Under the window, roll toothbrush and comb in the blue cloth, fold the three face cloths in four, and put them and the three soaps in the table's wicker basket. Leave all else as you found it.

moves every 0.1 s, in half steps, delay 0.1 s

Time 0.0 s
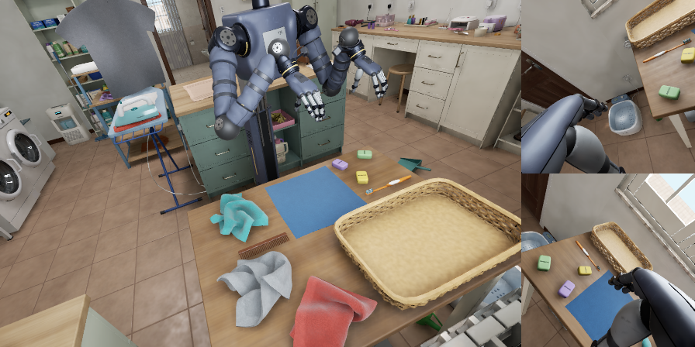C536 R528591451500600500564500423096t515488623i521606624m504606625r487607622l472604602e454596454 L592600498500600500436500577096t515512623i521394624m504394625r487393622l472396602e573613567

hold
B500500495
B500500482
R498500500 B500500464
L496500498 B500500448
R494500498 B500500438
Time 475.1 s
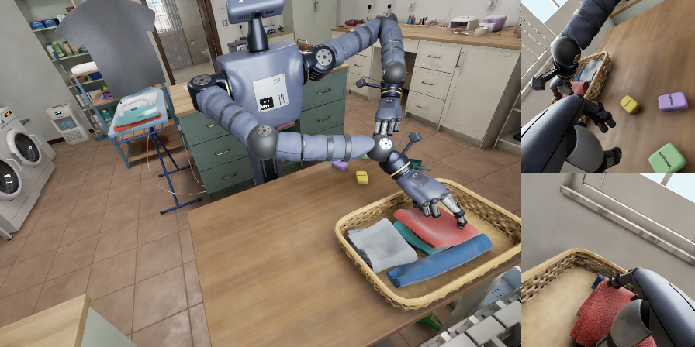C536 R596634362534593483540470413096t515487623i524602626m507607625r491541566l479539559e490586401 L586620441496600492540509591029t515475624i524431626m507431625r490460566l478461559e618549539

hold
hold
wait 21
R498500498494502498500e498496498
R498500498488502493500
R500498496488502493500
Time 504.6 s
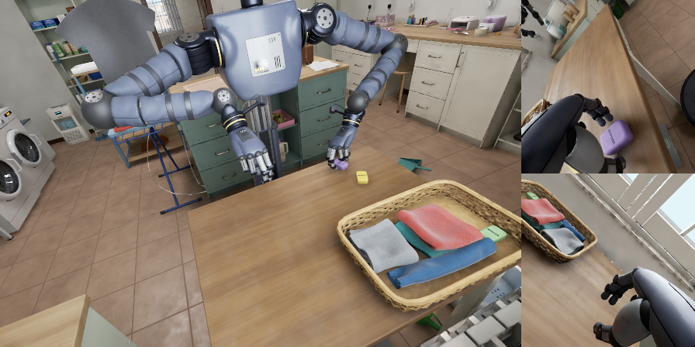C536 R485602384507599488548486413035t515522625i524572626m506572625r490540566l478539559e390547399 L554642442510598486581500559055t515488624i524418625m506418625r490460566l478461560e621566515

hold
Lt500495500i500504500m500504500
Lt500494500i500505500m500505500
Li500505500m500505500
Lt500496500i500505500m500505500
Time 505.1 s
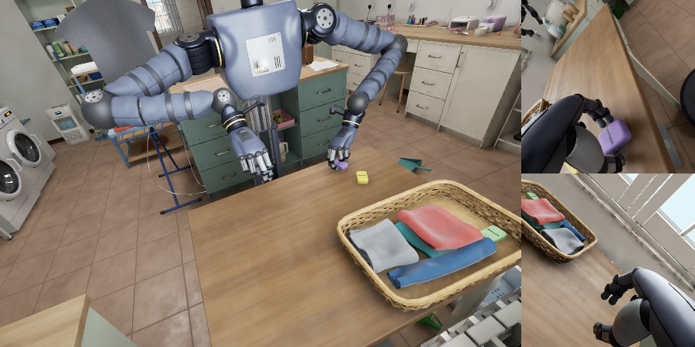C536 R485602384507599488548486413035t515522625i524572626m506572625r490540566l478539559e390547399 L554643442511598486581500559046t515483624i524423625m506422625r490460566l478461560e621566515

Lt500496500i500502500m500502500l500500499
Lt500499500i500502500m500502500
Lt500497500i500502500m500502500
Lt500491499i500506500m500506499r500499498l501499498
Lt500498500i500501500m500501500r500500501l501500500
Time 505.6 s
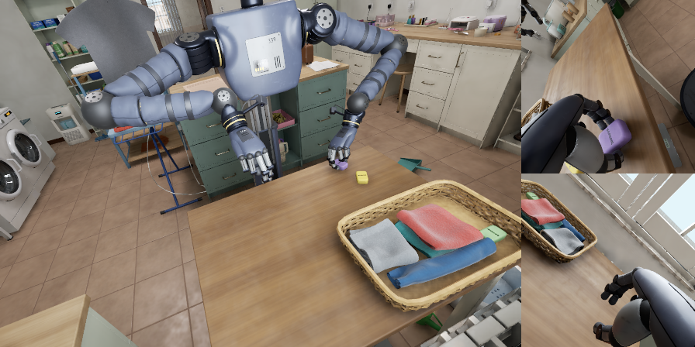C536 R485602384507599488548486413035t515522625i524572626m506572625r490540566l478539559e390547399 L554643442511598486581500559036t516478624i524427625m506427625r490460565l478461559e621566515

Lt500494499i500503499m500504499r500500499l501500499
Lt501489498i499506499m500506499r500500497l500500498
Lt501485497i499508499m500508498r500500497l501500497
Lr500500497
Lt501484496i499509498m500508497r500500497l501499498
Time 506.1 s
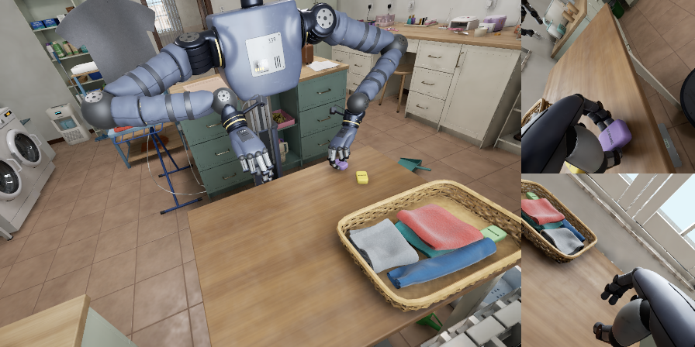C536 R485602384507599488548486413035t515522625i524572626m506572625r490540566l478539559e390547399 L554643442511598486581500559032t516476624i523429625m506429625r490460562l479461556e621566515

Ll500500498
Lr500500497l500500498
Lm500508498r500499497l500500498
L500498500
L500492500
L500482500r500499498l500499499
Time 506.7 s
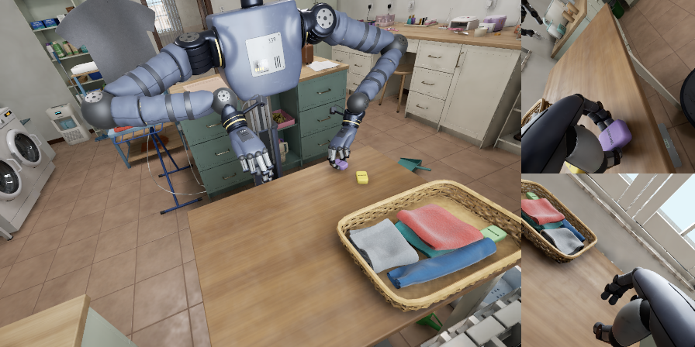C536 R485602384507599488548486413035t515522625i524572626m506572625r490540566l478539559e390547399 L554642442511598486581500559031t516476624i523429625m506430625r490459558l479460553e621565515

L500470498
L502460496
L509458493500494500500r499499499l500499499
L513462487500486500500
L517464483500480500500
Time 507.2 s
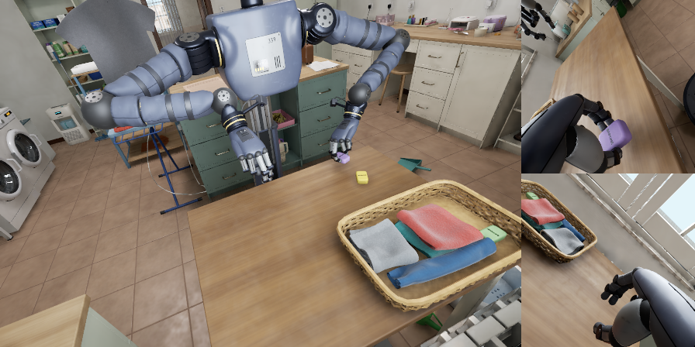C536 R485602384507599488548486413035t515522625i524572626m506572625r490540566l478539559e390547399 L556633441511598486578500563031t516476624i523429625m506430625r490458556l478459551e622561516

L521462479500476500500
L526462476500476500500
L532464468500474500500
L541470461500472500500e507486488
L547476453500472500500e505492484
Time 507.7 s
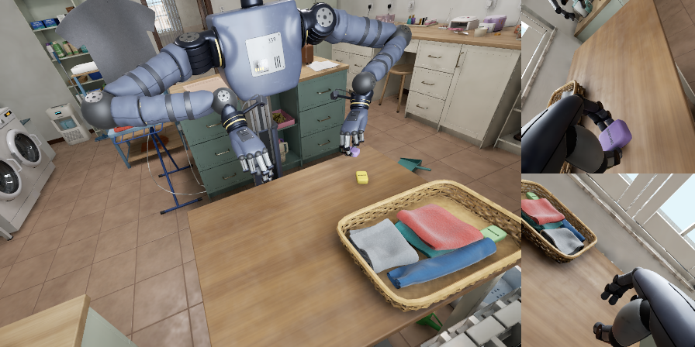C536 R485602384507599488548486413035t515522625i524572626m506572625r490540566l478539559e390547399 L564623433514598489561500579031t516476624i523429625m506430625r490458556l478459551e624558516

L554480447500470500500
L556484443500468500500
L560486440500468500500
L564488438500468500500
L564488436498466500500
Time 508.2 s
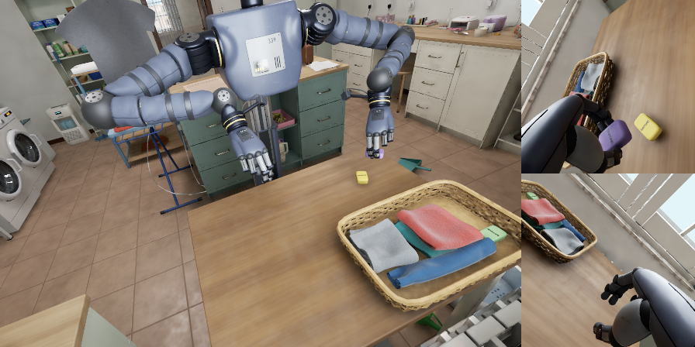C536 R485602384507599488548486413035t515522625i524572626m506572625r490540566l478539559e390547399 L580619418516599494536500593031t516476624i523429625m506430625r490458556l478459551e624560510

L564490436498466498500
L562490434500466498500
L560492434500468500500
L559494432498468500500
L555496431498468498500
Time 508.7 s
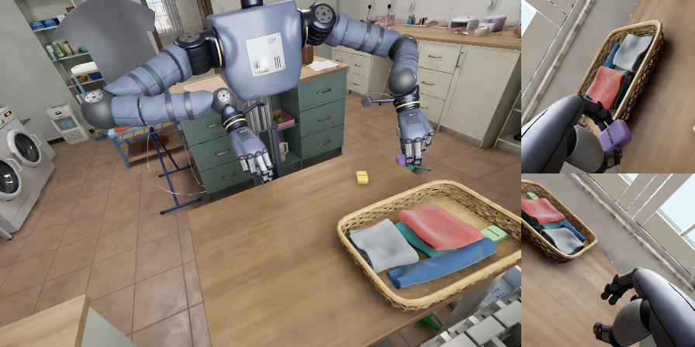C536 R485602384507599488548486413035t515522625i524572626m506572625r490540566l478539559e390547399 L596617400517599499505500600031t516476624i523429625m506430625r490458556l478459551e622566499

L551498429500470498500
L547502429500472498500e482516435
L543508429500472500500
L541510428498474498500
L537512430498476498500
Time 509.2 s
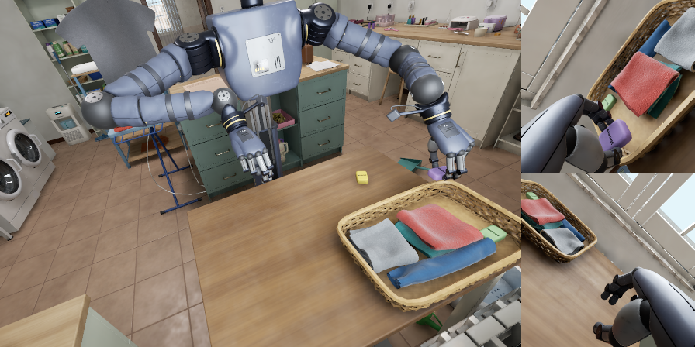C536 R485602384507599488548486413035t515522625i524572626m506572625r490540566l478539559e390547399 L609618381517599504479499598031t516476624i523429625m506430625r490458556l478459551e616571481

L532516434498478498500
L528520440498482500500
L523526447498486500500
L519532459500492498500
L514536471
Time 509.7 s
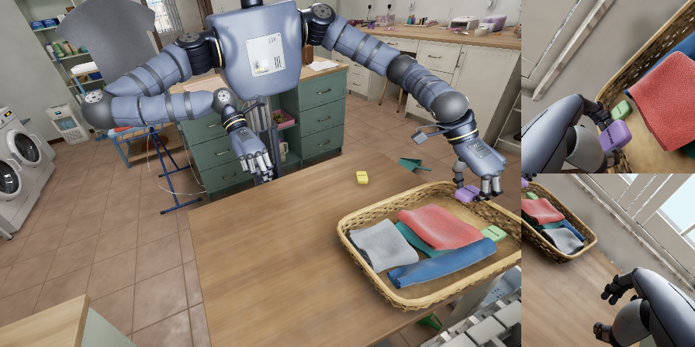C536 R485602384507599488548486413035t515522625i524572626m506572625r490540566l478539559e390547399 L616624366516599507464499593031t516476624i523429625m506430625r490458556l478459551e608573466

L509536479
L505534486
L503520492
L500508498
hold
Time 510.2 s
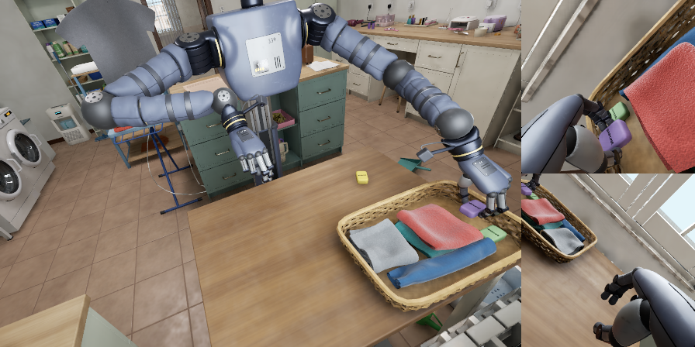C536 R485602384507599488548486413035t515522625i524572626m506572625r490540566l478539559e390547399 L618631362516598507464500593031t516476624i523429625m506430625r490458556l478459551e604575462

hold
L502514500
L502530500
L500534500
L500528498
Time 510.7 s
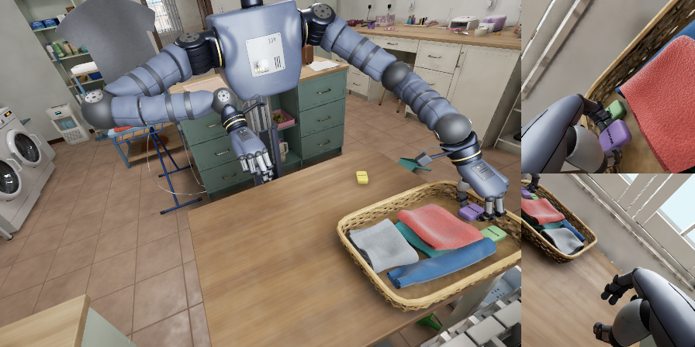C536 R485602384507599488548486413035t515522625i524572626m506572625r490540566l478539559e390547399 L618636363516598507464500593031t516476624i523429625m506430625r490458556l478459551e603577462

L500522500
L500518502
L500514500
L500510500
hold
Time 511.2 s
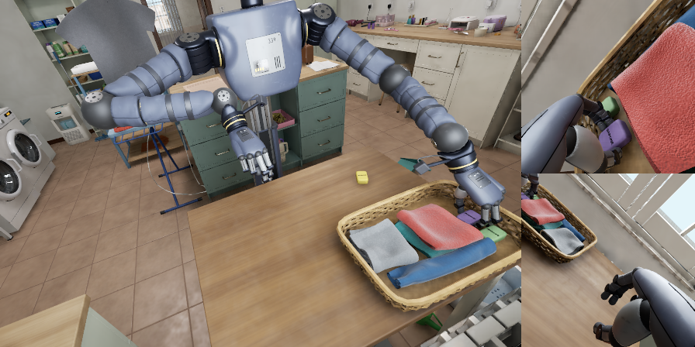C536 R485602384507599488548486413035t515522625i524572626m506572625r490540566l478539559e390547399 L618641362516598507464500593031t516476624i523429625m506430625r490458556l478459551e601578461

hold
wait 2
L500500502t501488497i500506499m499506498
L498500504t500496500i500502500m500502500
L498496504t500501500i500499500m500499500
L500490502t500502500i500498500m500498500
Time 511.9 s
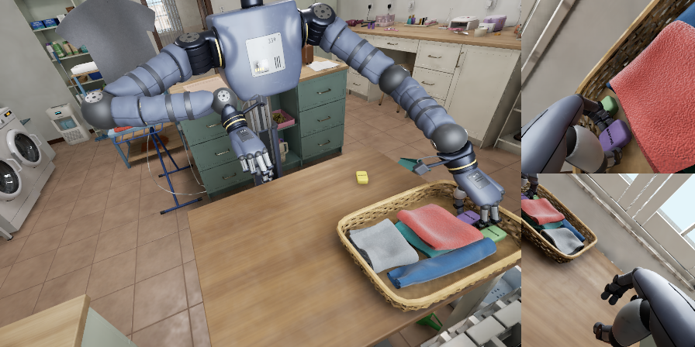C536 R485602384507599488548486413035t515522625i524572626m506572625r490540566l478539559e390547399 L618641363516598506464500593033t516477624i524429625m506429625r490458556l478459551e601578462

L502478500t500503500i500497500m500497500e512488503
L500466500t500503500i500497500m500497500e516482503
L498454502t500503500m500497500r500501502l500501501
L494446506r500501504l500501503
L489440517t500502500i500499500
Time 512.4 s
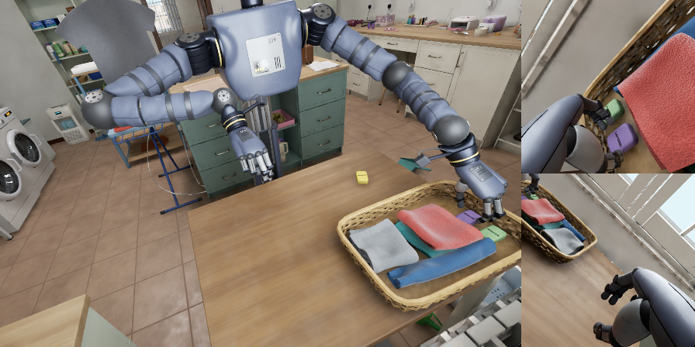C536 R485602384507599488548486413035t515522625i524572626m506572625r490540566l478539559e390547399 L617632363517598506464500593041t515481624i524425625m506425625r490458557l478459552e605575464

L482440527r500501506l501501505
L487462521
Lr500501505l500500503
Lr500500502l500500502
Lr500500502
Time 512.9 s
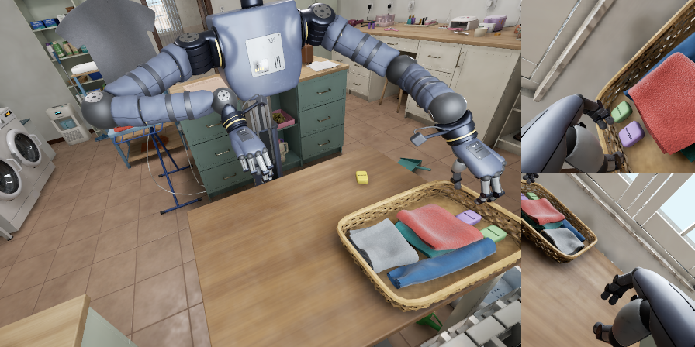C536 R485602384507599488548486413035t515522625i524572626m506572625r490540566l478539559e390547399 L615623367517598506464500593043t515482624i524424625m506425625r490460564l478460557e608573467

Ll501500501
Ll501500501
L498496506500506500500m500499500
L493492512500514500500
L489490519500522500500t500501500i500499500l500501501
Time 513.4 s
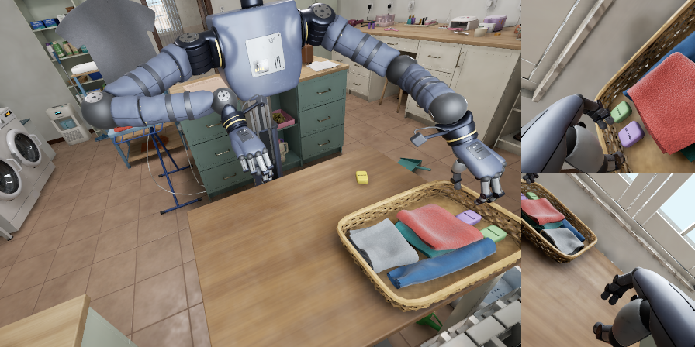C536 R485602384507599488548486413035t515522625i524572626m506572625r490540566l478539559e390547399 L614622368517598506467500594043t515482624i524424625m506424625r490460566l479460559e610573469

L484488523500532500500
L482486527500536500500
L480486529500538500500
L478486531502538500500m500499500
L476488535502536500500
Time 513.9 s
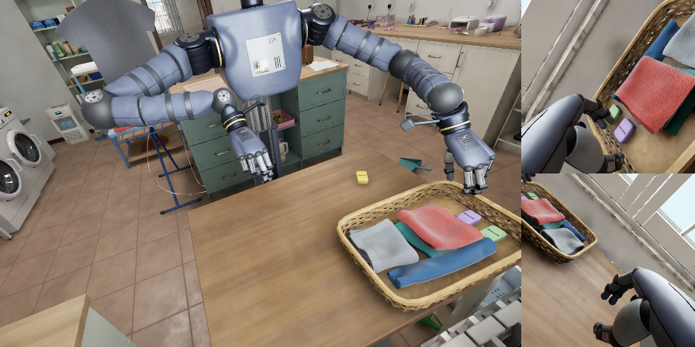C536 R485602384507599488548486413035t515522625i524572626m506572625r490540566l478539559e390547399 L610619374518598501497500600044t515483624i524424625m506424625r490460566l478461560e615570478

L474488536502536500500t500501500i500499500
L471490538502538500500
L469492540500538500500
L467496542500536500500t500501500
L463500544502536500500i500499500m500499500e514482531
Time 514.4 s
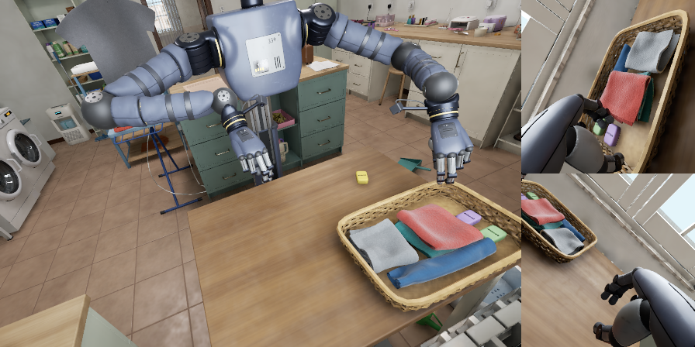C536 R485602384507599488548486413035t515522625i524572626m506572625r490540566l478539559e390547399 L602616384519598495531499595046t515483624i524423625m506423625r490460566l478461560e620566488

L461502544502538500500
L461502544502538500500t500501500i500499500
L461506544502538500500
L461506542502536500500t500501500i500499500m500499500
L459508541502536500500
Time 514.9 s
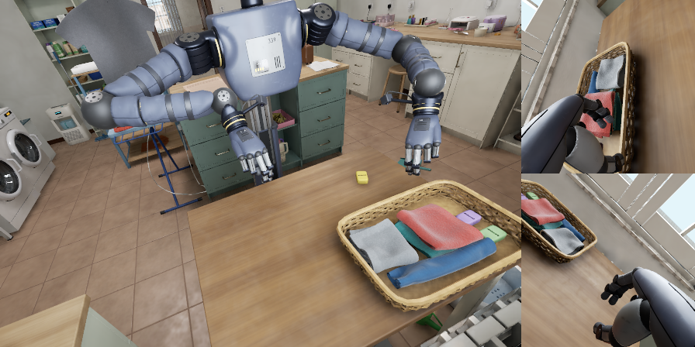C536 R485602384507599488548486413035t515522625i524572626m506572625r490540566l478539559e390547399 L592617396517598490562498578048t515485624i524422625m506422625r490460566l478461560e622563494

L459510541502538500500t500501500i500499500
L459512539502538500500
L461514540502536500500t500501500m500499500
L461516540502536500500
L463516538502538500500t500501500i500499500
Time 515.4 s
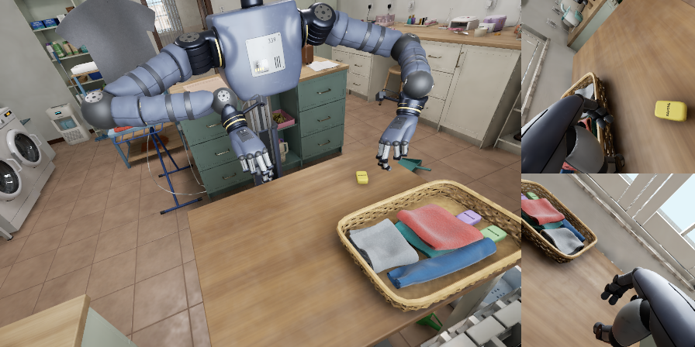C536 R485602384507599488548486413035t515522625i524572626m506572625r490540566l478539559e390547399 L581620407513598486585496553050t515485624i524421625m506421625r490460566l478461560e622563498

L466518536502538500500
L466520534500536500500
L470522530500536500500
L474524526502538500500
L478524523502538498500
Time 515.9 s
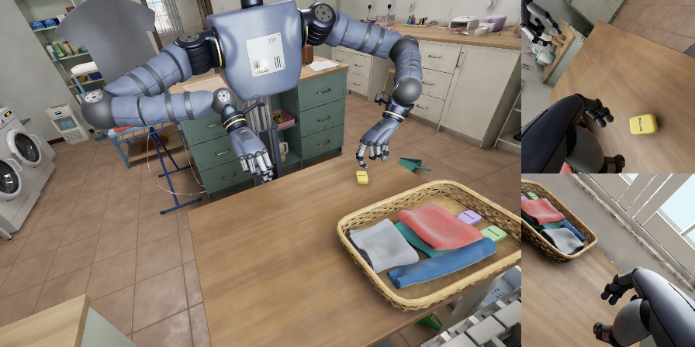C536 R485602384507599488548486413035t515522625i524572626m506572625r490540566l478539559e390547399 L572625415508598482598496521051t515486624i524420625m506420625r490460566l478461560e621566497

L483526517502536498500
L487526513502536500500
L489526509502534500500
L493524508500528500500
L496518504500518500500
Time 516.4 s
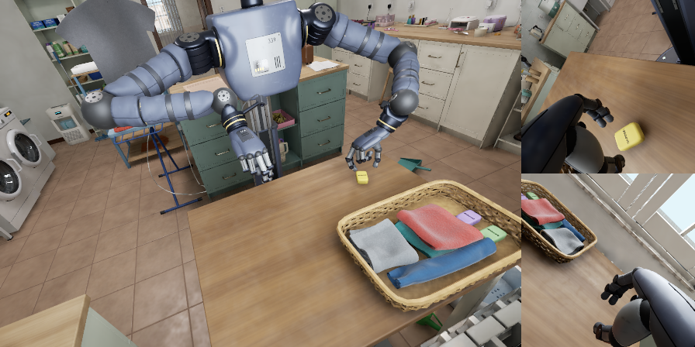C536 R485602384507599488548486413035t515522625i524572626m506572625r490540566l478539559e390547399 L567633419503598482599495487051t515486624i524420625m506420625r490460566l478461560e619570492

hold
hold
L500500500
hold
L500508500e502496496
L498520502
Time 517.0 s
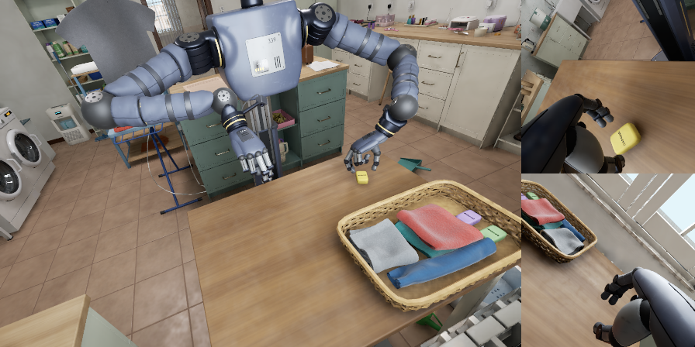C536 R485602384507599488548486413035t515522625i524572626m506572625r490540566l478539559e390547399 L567634420502598482598495482051t515486624i524420625m506420625r490460566l478461560e619570491

L498528502
L498530502
L500526500
L500520500
L500514500
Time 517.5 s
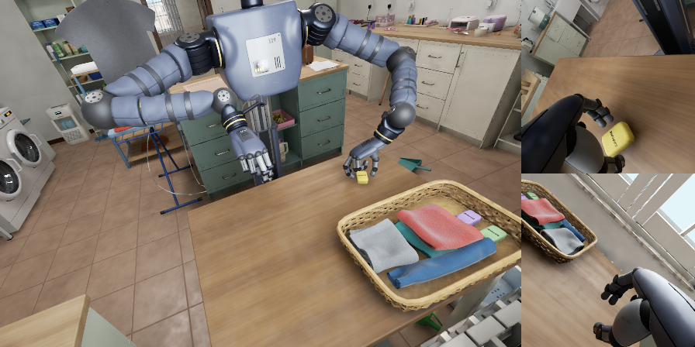C536 R485602384507599488548486413035t515522625i524572626m506572625r490540566l478539559e390547399 L567641420502598482598495482051t515486624i524420625m506420625r490460566l478461560e617573491

L500506500500502500500
hold
L500498500
Lt500495500i500505500m500505500
hold
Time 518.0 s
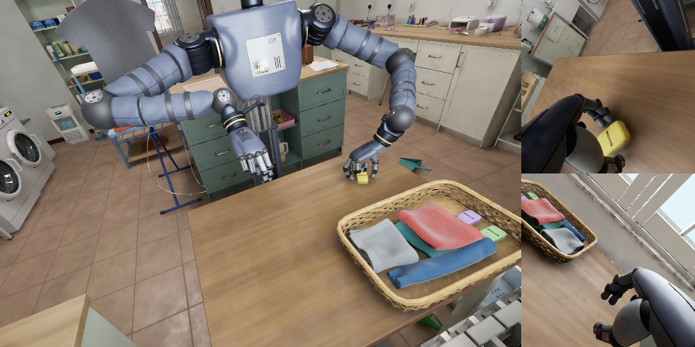C536 R485602384507599488548486413035t515522625i524572626m506572625r490540566l478539559e390547399 L567643420502598482598495481050t515485624i524421625m506421625r490460566l478461560e617573491

Lt500495500i500505500m500505500
Lt500498500i500501500m500501500
Lt500493499i500503500m500503499r500500499l501499499
Lt500499500i500501500m500501500r501500500l501500500
Lt501493499i500505499m500505499r500500499l500500499
Lt500502500i500500501m500500501r500500501l500500501
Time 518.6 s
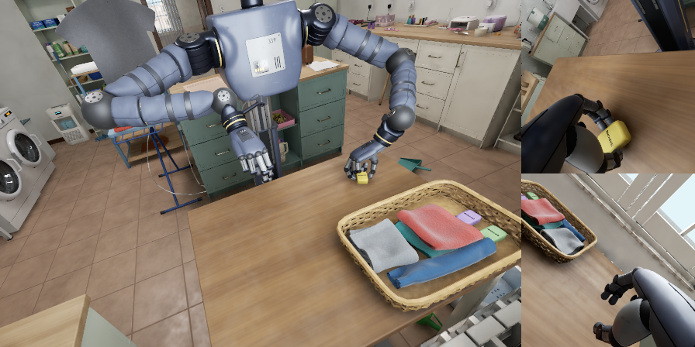C536 R485602384507599488548486413035t515522625i524572626m506572625r490540566l478539559e390547399 L567643420502598482598495481036t515478624i524427625m506427625r490460566l479461559e617573491

Lt500497500i500504500m500504500
Lt500499500i500501500m500501500
Lt501491499i499504499m500504499r500500498l500500498
Lt501484497i499506499m500506498r500500497l501500497
Lt501483496i499507498m500507497
Lt501484496i499509498m500509497r500500497l501499497
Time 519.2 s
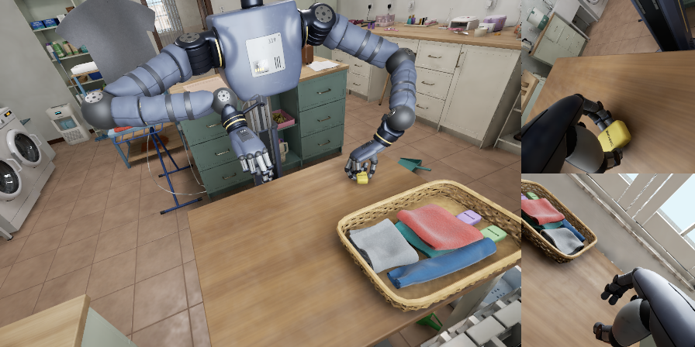C536 R485602384507599488548486413035t515522625i524572626m506572625r490540566l478539559e390547399 L567643420502598482598495481032t515475624i523429625m506429625r490460564l479461557e617573491

Lr500500497
Ll500500498
Lt501484496m499509498r500500497l500500498
L500496500
L500488500r500499497l500499498
L500476500
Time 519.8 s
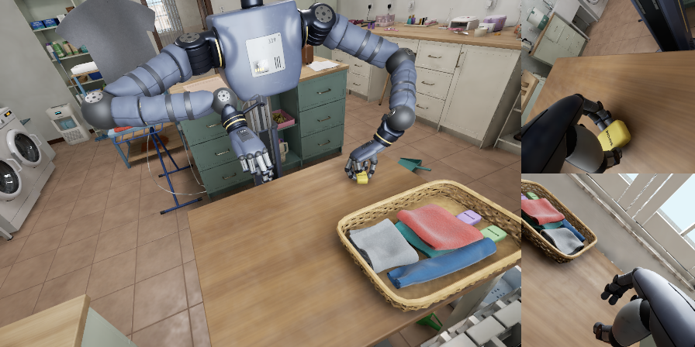C536 R485602384507599488548486413035t515522625i524572626m506572625r490540566l478539559e390547399 L567642420502598482598495481031t515475624i523429625m506430625r490460559l479460554e617573491

L502462498r500499498l500499498
L504460496500494500500
L504468496500486500500
L504472496500476500500r499499499l500499499
L506472494500468500500
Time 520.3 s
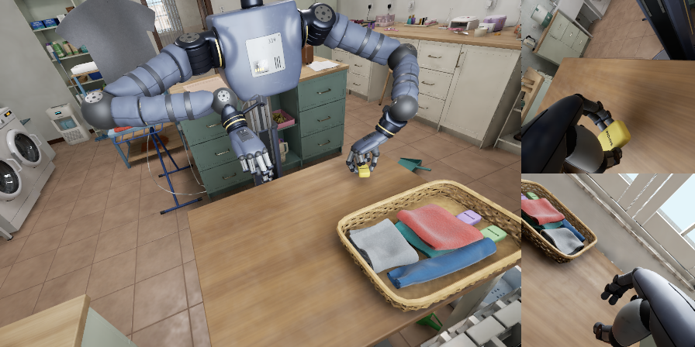C536 R485602384507599488548486413035t515522625i524572626m506572625r490540566l478539559e390547399 L568633419503598482599495488031t515475624i523429625m506430625r490459557l478459552e620569493

L509470493500464500500
L511470491500462500500t500484496r500499499
L515468487500462500500
L519470483500464500500
L524472477500464500500
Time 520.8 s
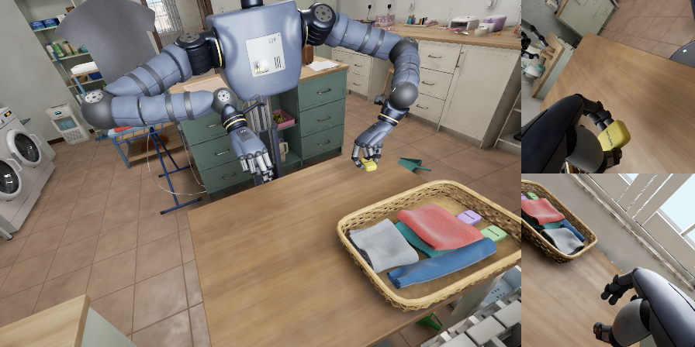C536 R485602384507599488548486413035t515522625i524572626m506572625r490540566l478539559e390547399 L571625417509598484597495522031t515475624i523429625m506430625r490457556l478458551e622565498

L530476474498462500500
L536480470498462500500
L540482469500464500500
L542484465500462500500
L542486465500462500500
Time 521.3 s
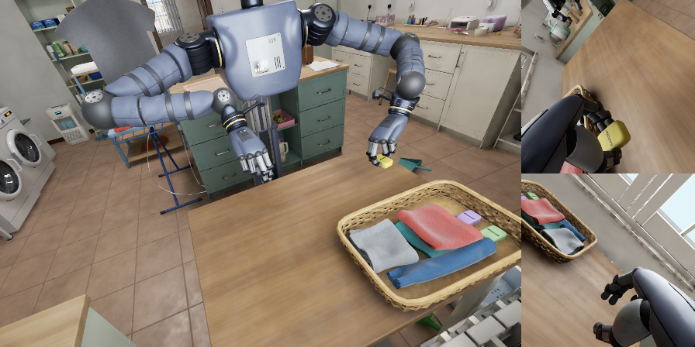C536 R485602384507599488548486413035t515522625i524572626m506572625r490540566l478539559e390547399 L580620409514598488584495554031t515475624i523429625m506430625r490457556l478458551e623562499

L542490465500464500500e503490490
L542490465500464500500e501494488
L543494463498462498500
L543496463498462498500
L543496461500462500500
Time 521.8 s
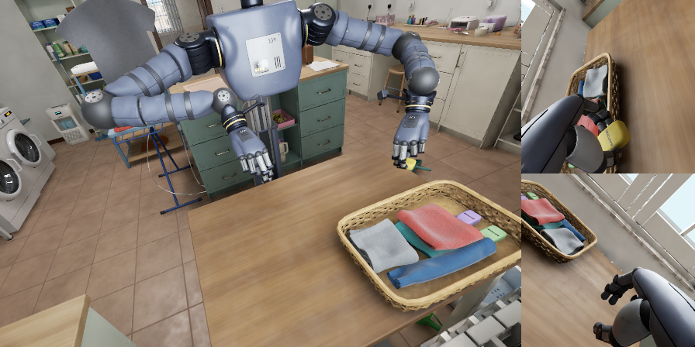C536 R485602384507599488548486413035t515522625i524572626m506572625r490540566l478539559e390547399 L592617399517598493560495580031t515475624i523429625m506430625r490457556l478458551e623562495

L541498461500464500500
L539500458500464500500
L539502456498462498500
L535506458498462498500
L531510462500464500500
